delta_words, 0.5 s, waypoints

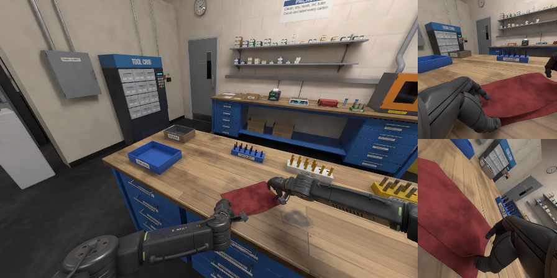R 301 525 465, 11 98 19, -35 -14 93, 26, tips 13 13 104, 13 65 105, 5 37 63, -8 34 55, -18 33 49. L 99 533 380, 56 77 32, 35 14 -93, 25, tips 13 -13 105, 13 -65 105, 5 -36 62, -8 -34 55, -18 -33 50. Camera 1431, 0 46 89, 100 0 0

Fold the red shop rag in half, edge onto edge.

R right 5 up 3 near 14 open 22t500484501i500517500m500500500r500500500l500500499 L right 5 up 4 near 13 open 4t500503500i500497500m500500500r500500500l500500501
